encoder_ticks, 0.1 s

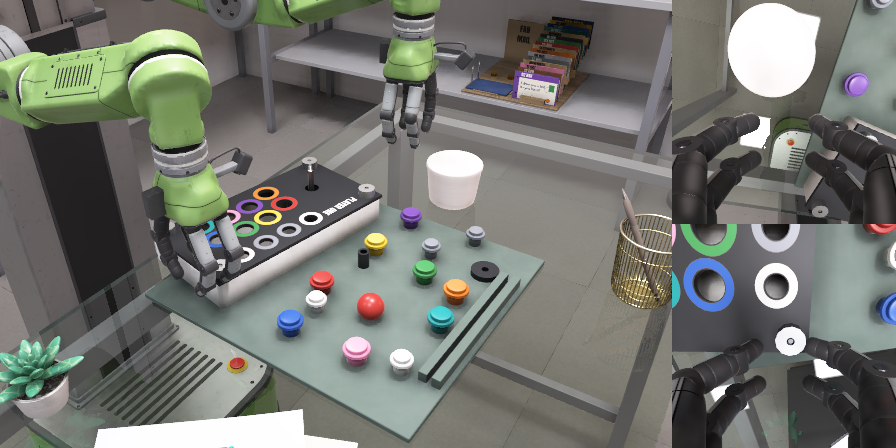R joints -5 -44 92 56 48 -131 64, 413 -165 67, -1 0 -100, 98 -19 -1, 33, tips 18 -24 146, 18 25 146, -18 24 146, -18 -24 147. L joints 4 -18 86 43 123 144 -142, 495 229 119, 0 0 -100, 16 -99 0, 40, tips 19 28 147, 18 -28 147, -18 -28 147, -18 28 147. Torso joints 650. Base. Camera 912 -600 551, -47 69 -55, 84 55 -2
1988,1542,3096,2687,2597,552,2781,33,18,-24,146,18,25,146,-18,24,146,-18,-24,147,2096,1842,3022,2541,3447,3685,432,40,19,28,147,18,-28,147,-18,-28,147,-18,28,147,650,0,0,2048

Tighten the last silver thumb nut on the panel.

1985,1542,3094,2691,2591,556,2780,34,18,-25,146,18,25,147,-18,24,146,-18,-24,147,2096,1843,3022,2540,3447,3685,432,40,19,28,147,18,-28,147,-18,-27,147,-18,28,147,650,0,0,2048
